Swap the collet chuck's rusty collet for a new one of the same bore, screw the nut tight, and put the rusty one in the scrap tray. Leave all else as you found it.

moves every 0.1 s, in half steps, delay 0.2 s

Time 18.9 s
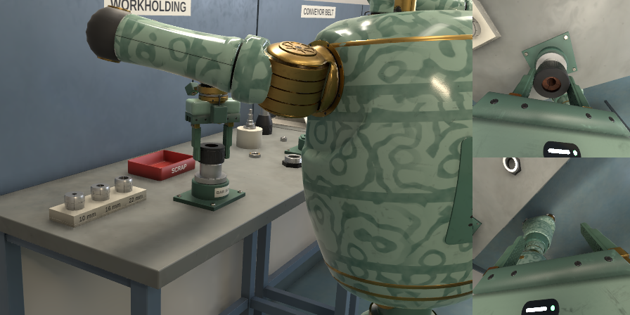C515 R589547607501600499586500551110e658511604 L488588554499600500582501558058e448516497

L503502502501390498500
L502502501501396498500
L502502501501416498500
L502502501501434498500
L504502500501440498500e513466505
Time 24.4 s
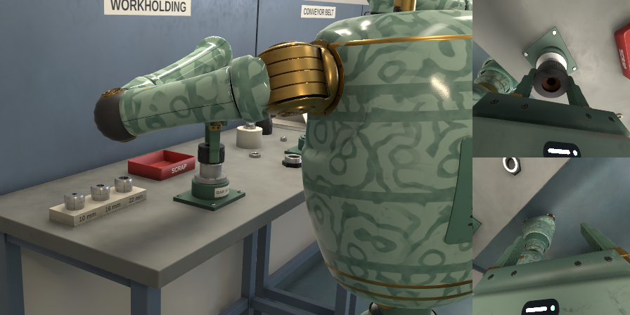C515 R589547607501600499586500551110e658511604 L489587555500600500468500595057e449552497

L501500498498390499490
L502500497498390499500e493476496
L502500497498390499500
L502500497498390499500
L502500497498388499500
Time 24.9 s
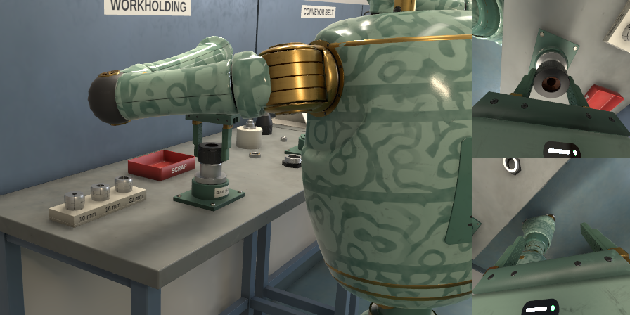C515 R589547607501600499586500551110e658511604 L488587555500600500403499524057e447544496

L504500497499390497500
L505500496499390497500
L505500496499390497500
L505500496499390497500
L506500497499390497500
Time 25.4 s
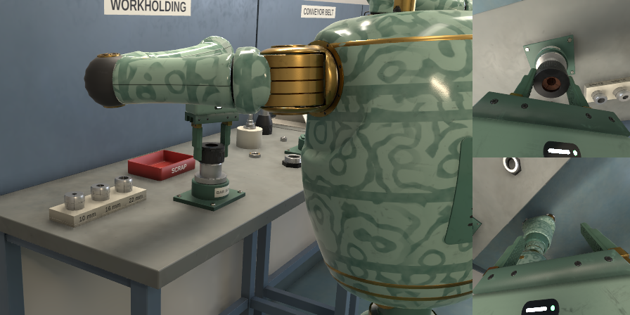C515 R588547607501600499586500551110e658511604 L488587555499600500429499430057e446536496

L505500498499390497500
L505500498499390497500
L507500499500390496500
L507500499502390497500
L507500499501390498500
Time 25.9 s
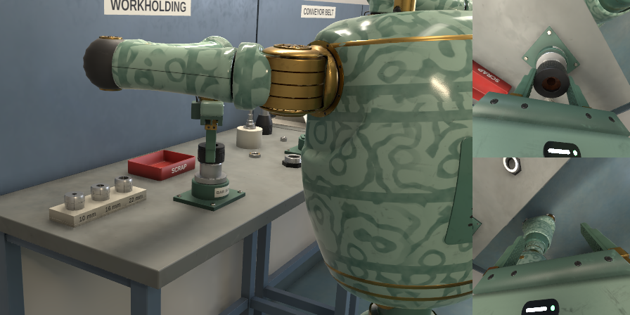C515 R588547607501600499586500551110e658511604 L488587554499600500521500402057e446529496

L506500501501390498500
L506500501501388498500e502486501
L506500501501390498500
L506500501501390498500
L505500503501390498500
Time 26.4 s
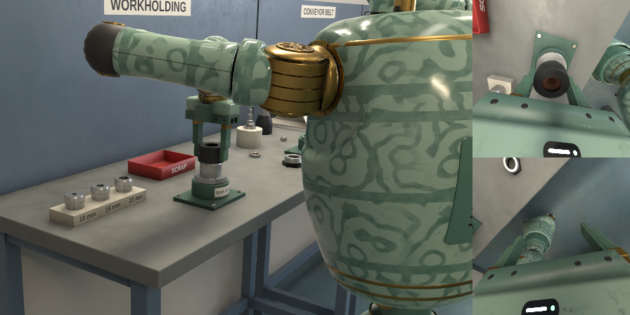C515 R588547607501600499586500551110e658511604 L488587554499600500594501467057e447523496

L505500503501390498500
L503500502501390498500
L503500502501392498500
L503500502501390498500
L503502502501388498500
